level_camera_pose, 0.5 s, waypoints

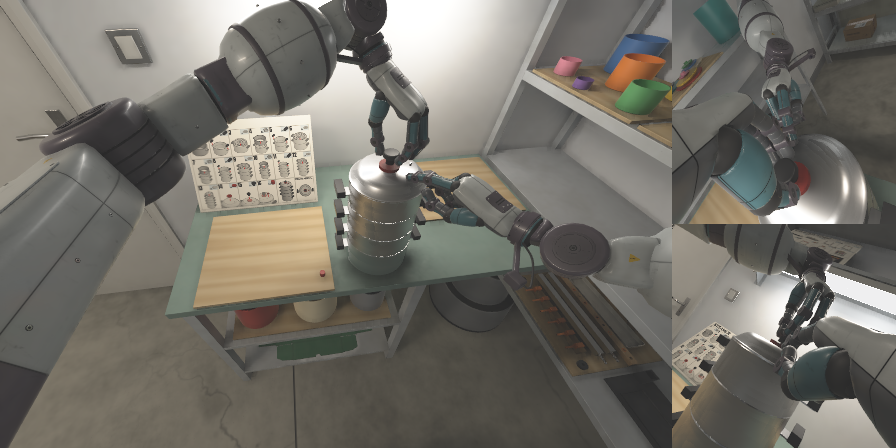R 209 412 438, -45 68 57, -41 -73 54, 0, tips 44 96 117, 41 136 150, 7 50 81. L 123 324 517, 0 100 0, -84 0 54, 31, tips 21 -30 153, 34 -81 155, 9 -82 156. Base. Head -8 47. Camera 682, 0 73 68, 100 0 0
R552603360455568557459427554000t500500500i500500500m500500500 L531581379500600500416500554031t500500500i500500500m500500500 B500500500 E500500

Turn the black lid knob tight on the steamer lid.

R553605359456571556456429555000i497476506 L530581379500600499405500469038t501501500i500495500m500494499
